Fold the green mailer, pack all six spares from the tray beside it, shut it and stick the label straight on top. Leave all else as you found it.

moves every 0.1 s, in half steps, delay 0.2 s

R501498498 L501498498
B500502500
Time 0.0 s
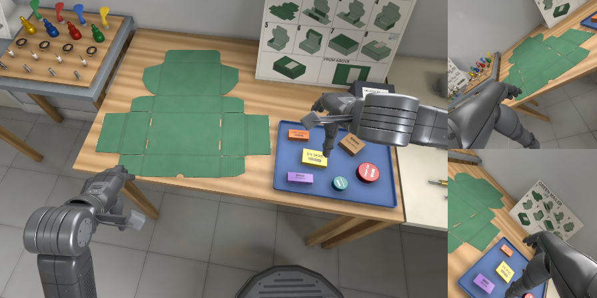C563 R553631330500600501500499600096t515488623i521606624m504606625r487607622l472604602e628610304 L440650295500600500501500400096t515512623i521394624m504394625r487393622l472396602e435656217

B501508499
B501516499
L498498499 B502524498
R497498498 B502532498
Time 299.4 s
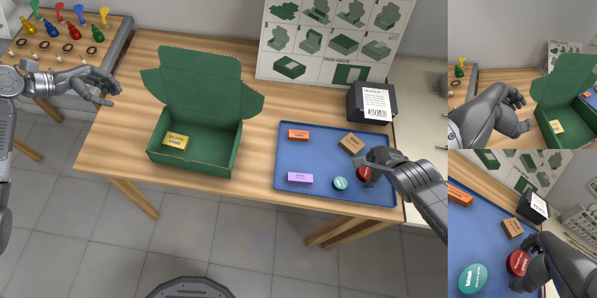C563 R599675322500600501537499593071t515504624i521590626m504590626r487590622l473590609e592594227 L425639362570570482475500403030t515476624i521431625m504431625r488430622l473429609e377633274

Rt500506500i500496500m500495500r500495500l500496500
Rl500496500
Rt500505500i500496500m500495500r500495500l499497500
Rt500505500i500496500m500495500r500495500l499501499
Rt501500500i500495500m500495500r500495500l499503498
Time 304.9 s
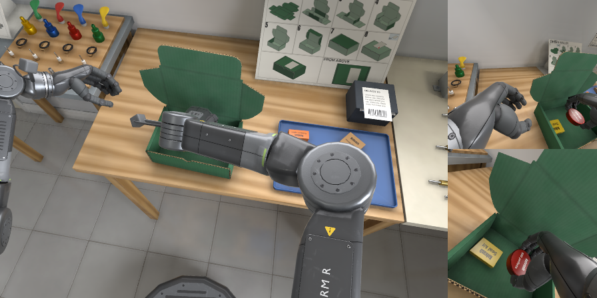C563 R478665345500600501526499597051t515511625i521577625m504576626r488570622l473583609e536593281 L424639362570569482475500403030t515476624i521431625m504431625r488430622l473429609e376633274

R502528497
R501514498
R501508498
hold
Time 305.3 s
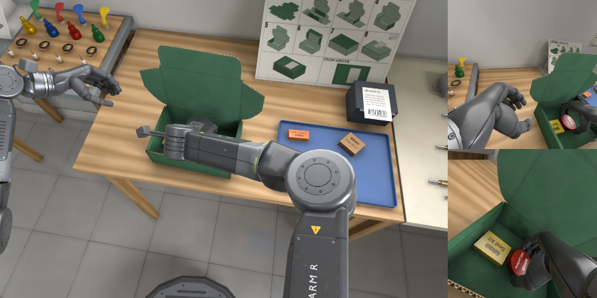C563 R478675345500600501526499597051t515511625i521577625m504576626r488570622l473583609e534597281 L424639362570569482475500403030t515476624i521431625m504431625r488430622l473429609e376633274

hold
R501498498
hold
hold
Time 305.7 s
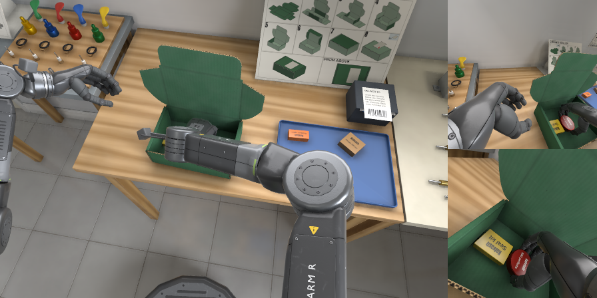C563 R478676345500600501526499597052t514510624i521578625m504577626r488570622l473582609e534597281 L424639362570569482475500403030t515476624i521431625m504431625r488430622l473429609e376633274

Rt500509499i500495499m500497499l500499500
Rt501500500i500500501m500500501l499500500
Rt500499500i500501500m500501500r500501500l500501500
Rt500499500i500501500m500502500r500502500l500503500
Rt500498500i500502499m500502499r500503500l501503500
Rt500498500i500503500m500503500r500504500l500503500
Rt500495500i500507500m500509500r500511500l500505500
Rt500497500m500508500r500514500
Rt501500500m500505500l500501500
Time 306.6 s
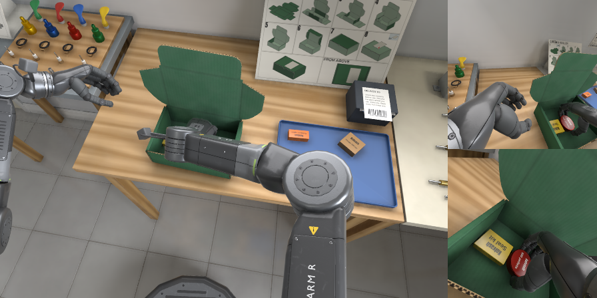C563 R478676345500600501526499597059t515507625i521581625m504580626r488575622l473587609e534597281 L424639362570569482475500403030t515476624i521431625m504431625r488430622l473429609e376633274

Rt500502500r500505500
R503488499
R503472499t500501500
R501452498
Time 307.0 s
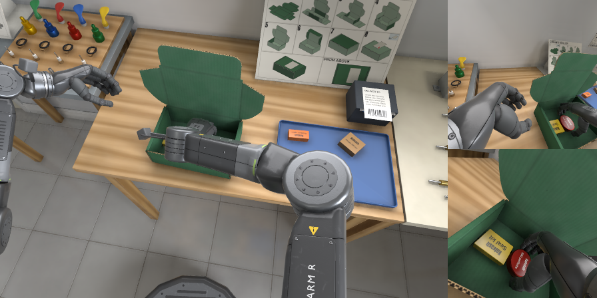C563 R478676345500600501526499597065t515506625i521586625m504587626r488587622l473589609e534597281 L424639362570569482475500403030t515476624i521431625m504431625r488430622l473429609e376633274

R502436497e507462497
R514426493
R535416487
R555428478
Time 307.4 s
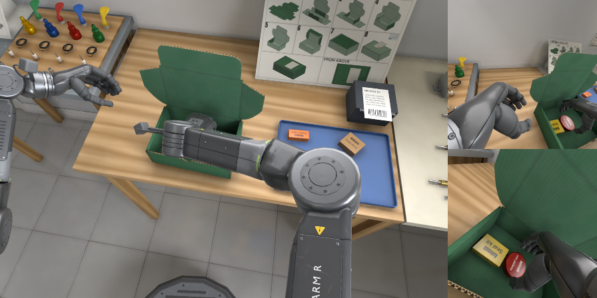C563 R478666345500600501526499597065t515507624i521586625m504587626r488587622l473589609e536590280 L424639362570569482475500403030t515476624i521431625m504431625r488430622l473429609e377633274

R571446475500502500500e568464472
R582470472498506499500
R591482470498510499500
R592488471500512500500e570490462
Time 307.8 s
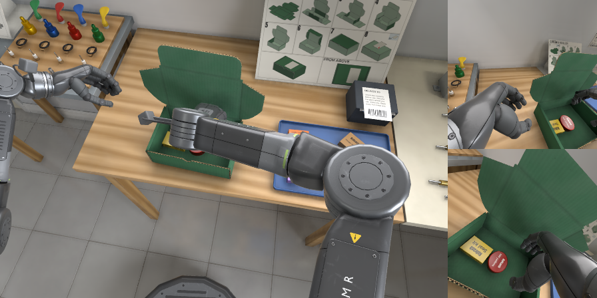C563 R489654341500600502527498596065t515507624i521586625m504587626r488587622l473589609e549583275 L424639362570569482475500403030t515476624i521431625m504431625r488430622l473429609e377633274

R596494476500512500500
R595498485499514502500
R596502495497516501500e554502461
R595502500500518500500
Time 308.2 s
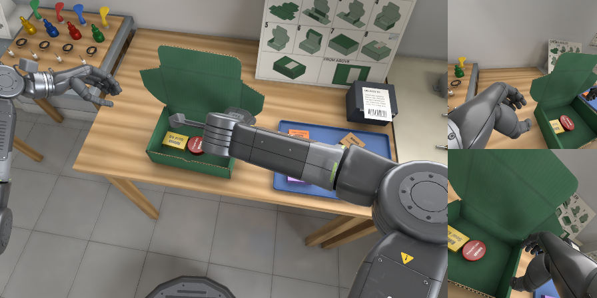C563 R507652336500600501534499594065t515507624i521586625m504587626r488587622l473589609e563582267 L424639362570569482475500403030t515476624i521431625m504431625r488430622l473429609e376633274

R593502503501518498500
R594504501500518500500
R596500502500518500500e536502466
R597500501500520500500
